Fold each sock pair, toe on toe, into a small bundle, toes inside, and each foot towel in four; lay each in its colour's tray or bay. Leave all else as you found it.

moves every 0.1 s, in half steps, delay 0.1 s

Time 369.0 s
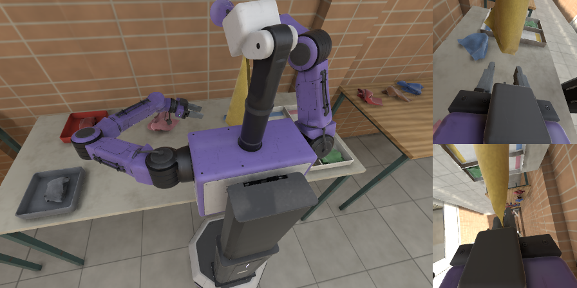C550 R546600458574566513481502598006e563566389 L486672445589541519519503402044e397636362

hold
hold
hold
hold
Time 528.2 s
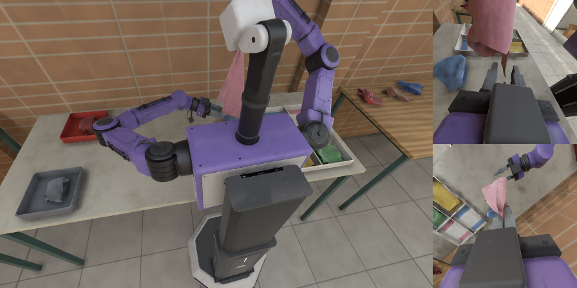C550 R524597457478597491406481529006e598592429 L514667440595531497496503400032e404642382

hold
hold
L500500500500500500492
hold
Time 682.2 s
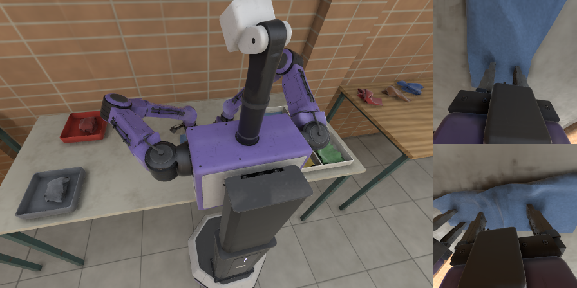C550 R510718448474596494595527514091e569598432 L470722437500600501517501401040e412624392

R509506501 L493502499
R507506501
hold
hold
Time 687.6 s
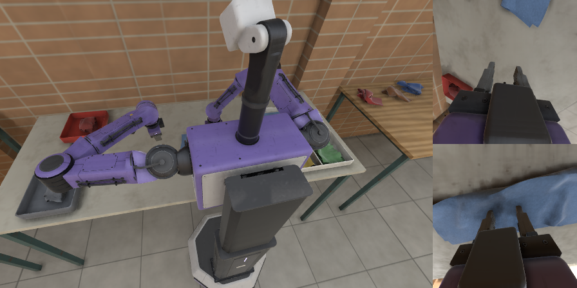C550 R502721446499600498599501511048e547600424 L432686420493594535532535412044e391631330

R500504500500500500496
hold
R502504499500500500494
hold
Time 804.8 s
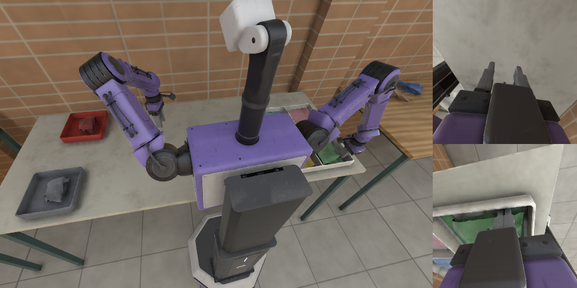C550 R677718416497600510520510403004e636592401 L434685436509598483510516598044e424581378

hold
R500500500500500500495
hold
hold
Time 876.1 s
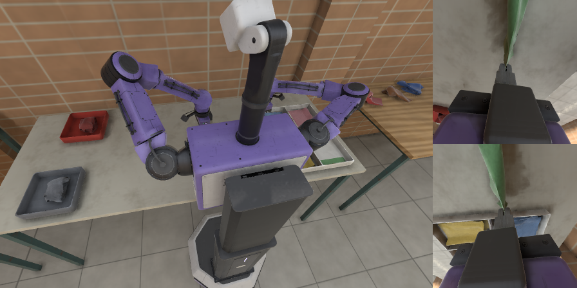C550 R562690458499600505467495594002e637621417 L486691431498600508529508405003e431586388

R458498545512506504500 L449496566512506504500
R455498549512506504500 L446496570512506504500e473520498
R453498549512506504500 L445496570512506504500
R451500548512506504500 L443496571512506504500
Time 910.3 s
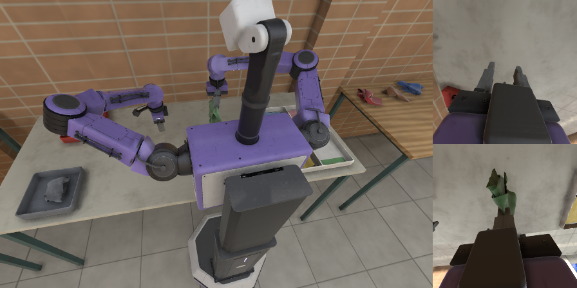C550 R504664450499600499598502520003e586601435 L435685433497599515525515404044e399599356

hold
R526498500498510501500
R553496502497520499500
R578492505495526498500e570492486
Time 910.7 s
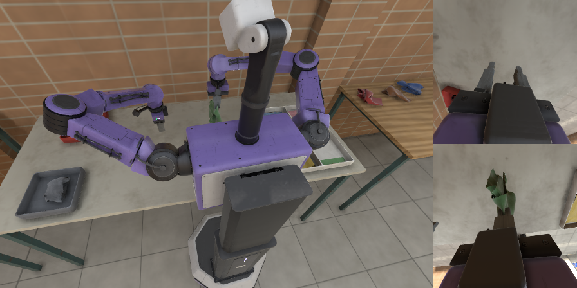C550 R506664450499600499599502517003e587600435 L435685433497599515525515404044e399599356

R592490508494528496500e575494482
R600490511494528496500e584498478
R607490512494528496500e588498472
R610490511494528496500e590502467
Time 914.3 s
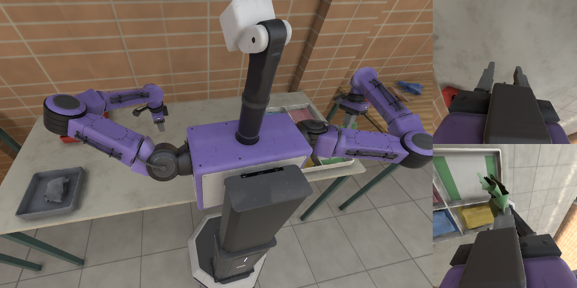C550 R653662410505595470532470410003e650617345 L435685433497599515525515404044e399599356

R557514403497516493500e460510419
R544518417496516495500e467520436
R529526438e475524454
R514536455498506496500e480534461
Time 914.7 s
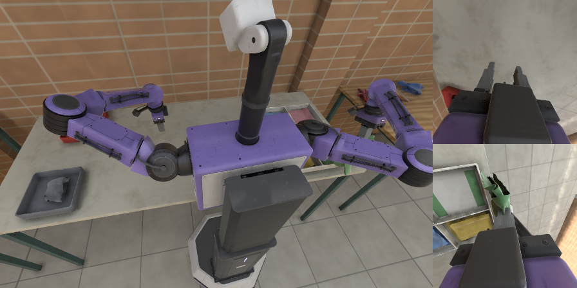C550 R663664393505595469522468408003e643618330 L435684433497599515525515404044e399599356

R505542465499504498500e485546469
R501538476499504498500e492568480 Le497502499
R501526487e498560490
Re501536497
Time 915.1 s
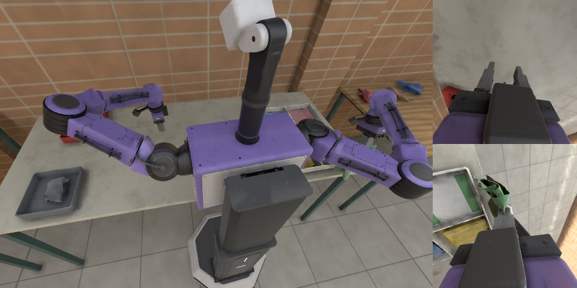C550 R664671387505595468519468407003e640629324 L435685433497599515525515404044e399600356

hold
hold
hold
R499500498
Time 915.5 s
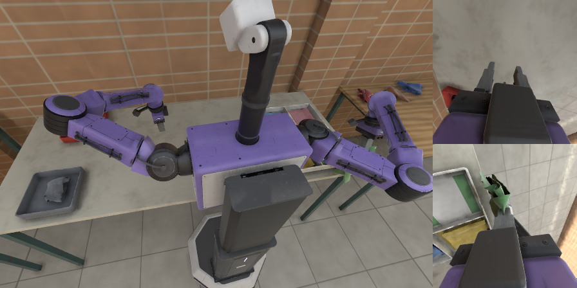C550 R664672387506594468519467408003e640630324 L435685433497599515525515404044e399600356

hold
hold
hold
hold
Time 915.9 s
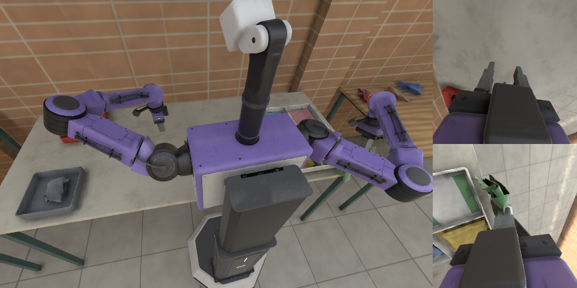C550 R664672387506594468519467408003e640630324 L435685433497599515525515404044e399600356

hold
hold
hold
hold
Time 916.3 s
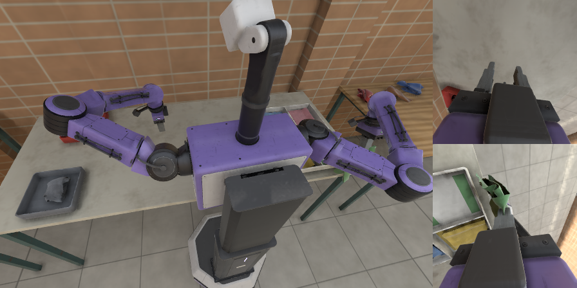C550 R664672387506594468519467408003e640630324 L435685433497599515525515404044e399600356

hold
hold
hold
hold
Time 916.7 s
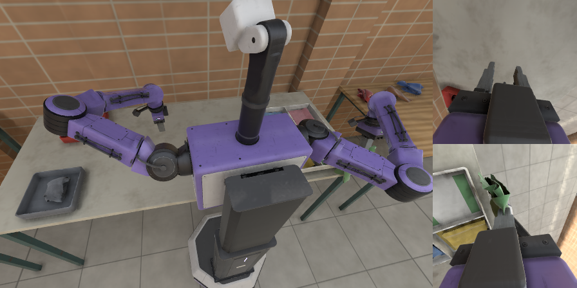C550 R664672387506594468519467408003e640630324 L435685433497599515525515404044e399600356

hold
hold
hold
hold
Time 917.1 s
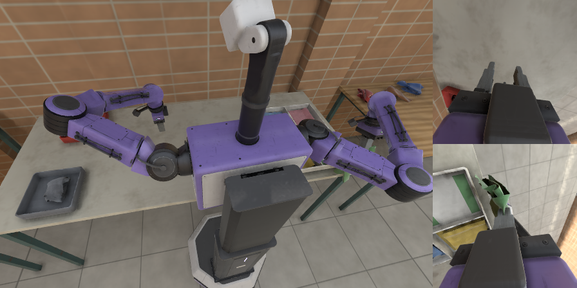C550 R664672387506594468519467408003e640630324 L435685433497599515525515404044e399600356

hold
hold
hold
hold
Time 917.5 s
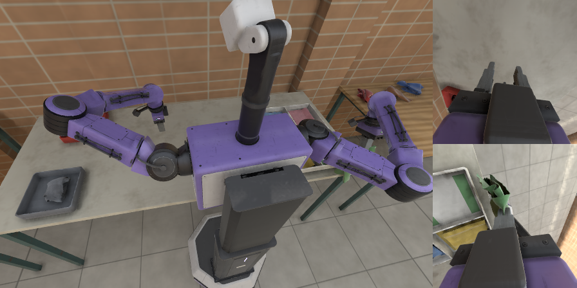C550 R664672387506594468519467408003e640630324 L435685433497599515525515404044e399600356

hold
hold
hold
hold
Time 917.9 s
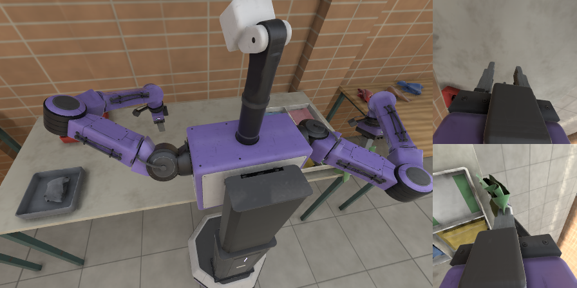C550 R664672387506594468519467408003e640630324 L435685433497599515525515404044e399600356

hold
hold
hold
hold
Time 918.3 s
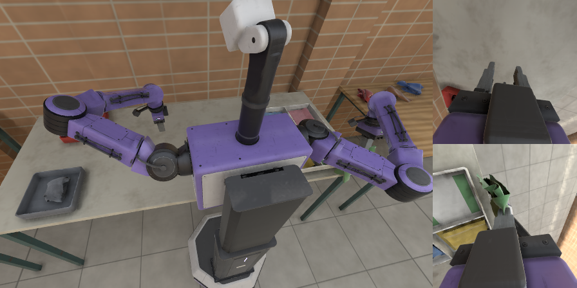C550 R664672387506594468519467408003e640630324 L435685433497599515525515404044e399600356

hold
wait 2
R498506505
R497514510e505500507
R495520515e508498508
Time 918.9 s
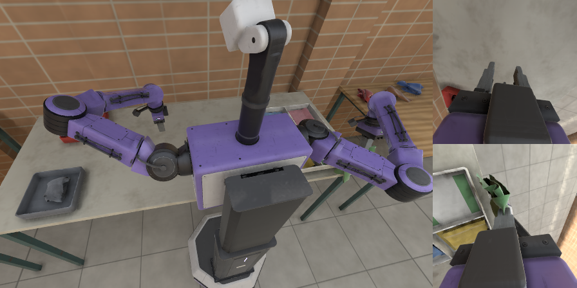C550 R664672387506594468519467408003e640630324 L435685433497599515525515404044e399600356

R495520519e511498511
R493516531499500498500e517486525
R493512542497500499500e526472541
R492510553495500498500e533474554
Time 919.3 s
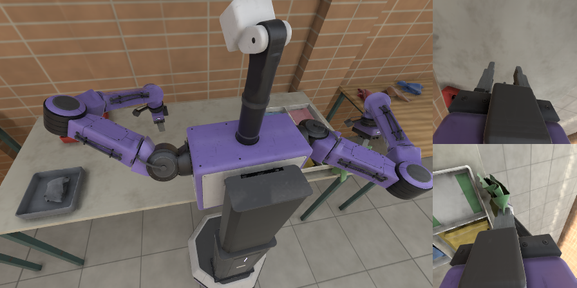C550 R663675390506594467519467408003e642630327 L435685433497599515525515404044e399600356

R488510561e533478560
R486514562496500500500e532488562
R488514559496500500500e529492560
R488518555495500498500e526496563
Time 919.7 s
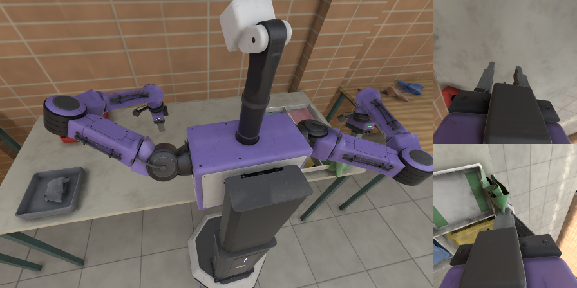C550 R661678402506593464519463409003e649625340 L435685433497599515525515404044e399600356

R490522554495500498500e523502562
R491526551495500498500
R489528548496500500500
R491532547496500500500
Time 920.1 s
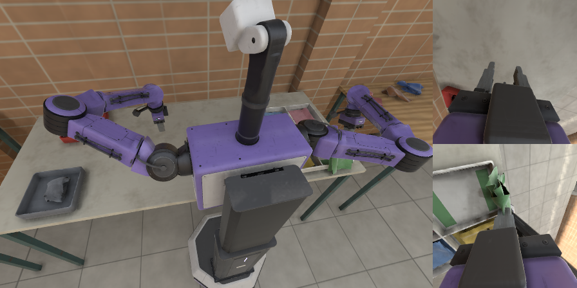C550 R660681410507592461519460410003e652625348 L435685433497599515525515404044e399600356

R491534547497500499500
R492536544497500497500
R491538542
R490538539497500499500
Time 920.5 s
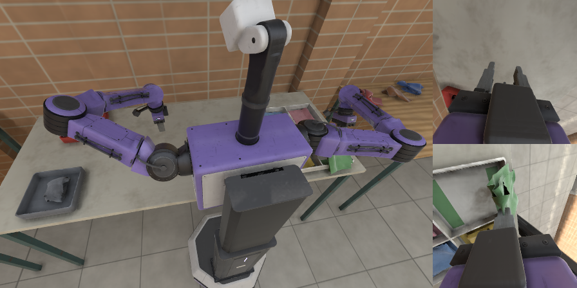C550 R658687418507591458518458411003e655627358 L435685433497599515525515404044e399600356

R489538537497500499500
R491538536496500500500
R491536536
R493536535497500499500
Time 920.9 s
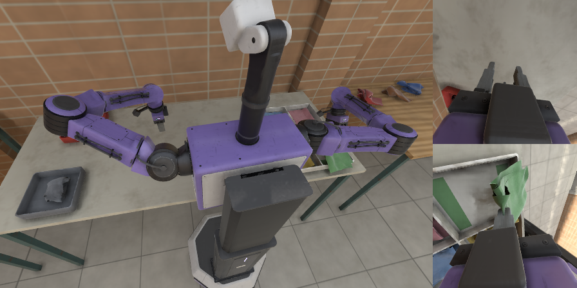C550 R656694425508589456518455412003e655628367 L435685433497599515525515404044e399600356

R493536535
R491536536497500499500
R492536538
R493536535497500499500
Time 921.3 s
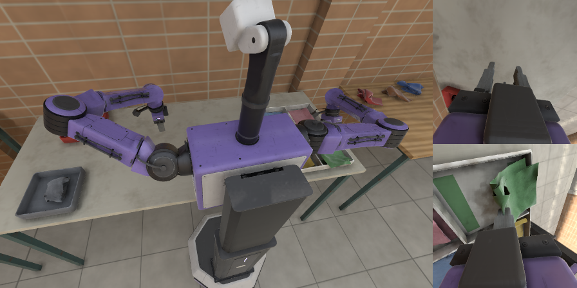C550 R655700431508589454518454413003e655630376 L435685433497599515525515404044e399600356

R493534531
R494532528497500499500
R494532526
R494532526
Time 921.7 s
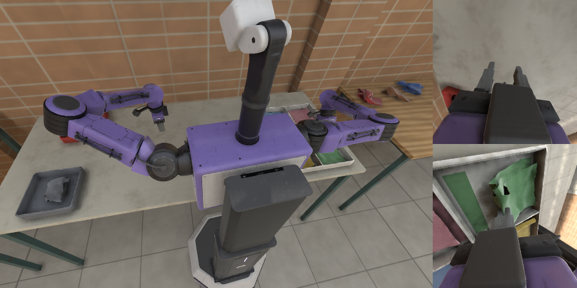C550 R654707437508588453518452414003e654632384 L435685433497599515525515404044e399600356

R494530526
R495528526
R496526521
R496522517
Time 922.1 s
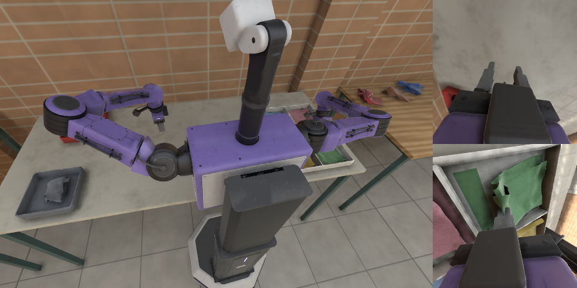C550 R653712442509587452518451414003e652633391 L435685433497599515525515404044e399600356

R497518514
R499512509
hold
hold
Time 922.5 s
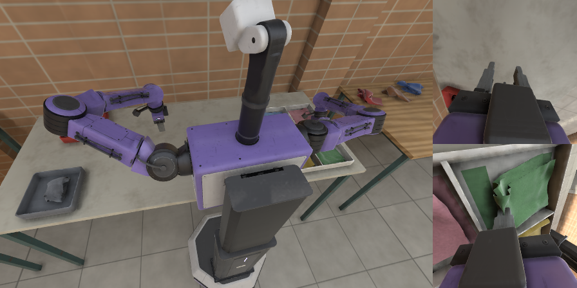C550 R652716445509588452518452414003e651634395 L435685433497599515525515404044e399600356

hold
R498498501500500500514
R499500503
hold
R501502502
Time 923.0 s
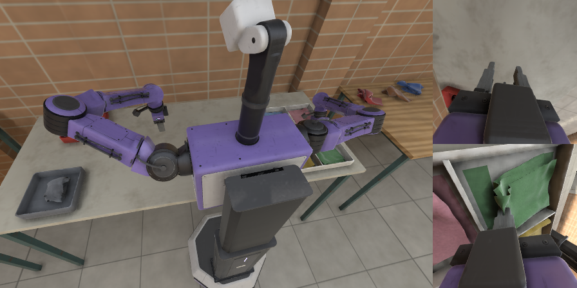C550 R652716445509588453518452414003e650634395 L435685433497599515525515404044e399600356

hold
hold
hold
R501498502
R500492504
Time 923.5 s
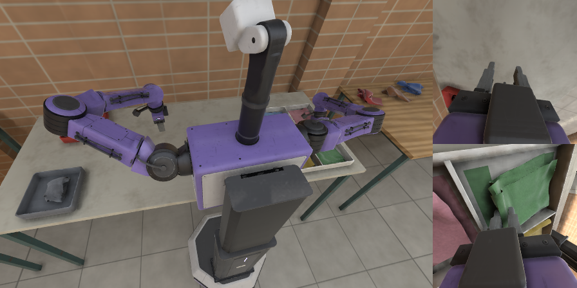C550 R652716445509588453518452414017e650634395 L435685433497599515525515404044e399600356

R497486510
R498474516
R498466520
R497458523
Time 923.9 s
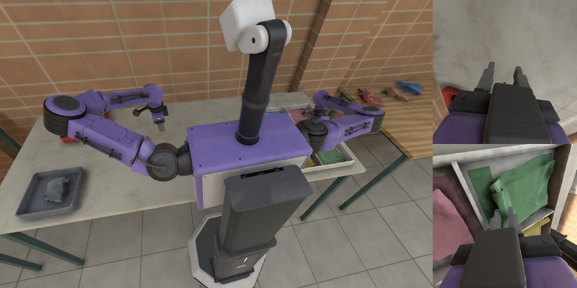C550 R652713447509588453518452414017e650634396 L435685433497599515525515404044e399600356

R494456522500498500506
R491450521503498501500
R490446517505496502508
R491442515508496503500
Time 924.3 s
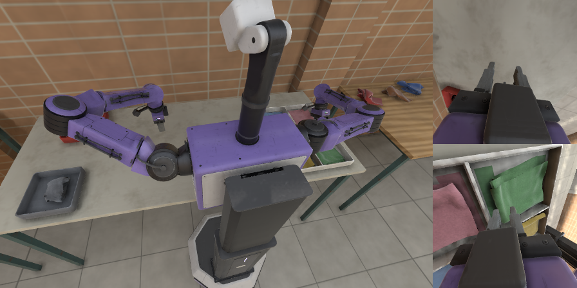C550 R651704451509588454519453414030e650633396 L435685433497599515525515404044e399600356

R492438512510494504510
R488434507511490506500
R484430504512486508510
R481426501513484510500
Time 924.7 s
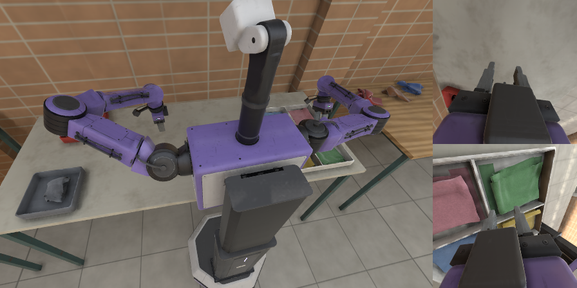C550 R649694453508591460524459412050e651632393 L435685433497599515525515404044e399600356

R481422501513484510510
R480424499513484510500
R480428499513482510510
R482438499513482510500
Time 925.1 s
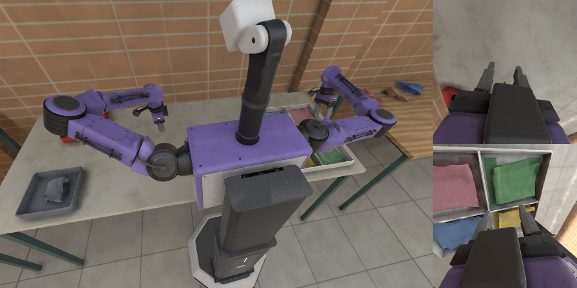C550 R646681453506595468535468412070e653631388 L435685433497599515525515404044e399600356

R485448500512484508500
R489468500509490505500
hold
R497496499501498502500
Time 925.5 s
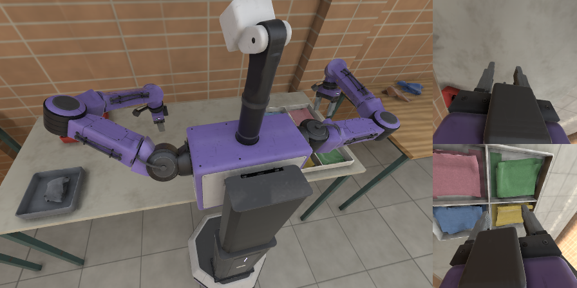C550 R643672453504597476544476413070e654631384 L435685433497599515525515404044e399600356

R500500500
hold
hold
hold
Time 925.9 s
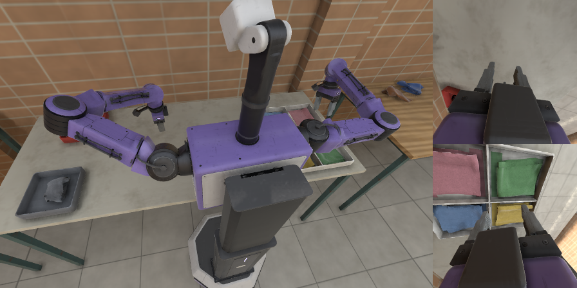C550 R643672453504597476545477414070e654631384 L435685433497599515525515404044e399600356

hold
hold
hold
hold
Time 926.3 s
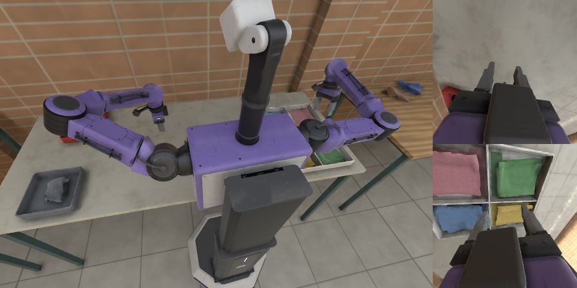C550 R643672453504597476545476414070e654631384 L435685433497599515525515404044e399600356

hold
hold
hold
hold
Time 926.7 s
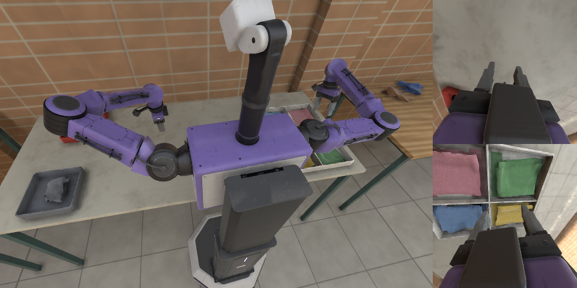C550 R643672453504597476545476414070e654631384 L435685433497599515525515404044e399600356

done
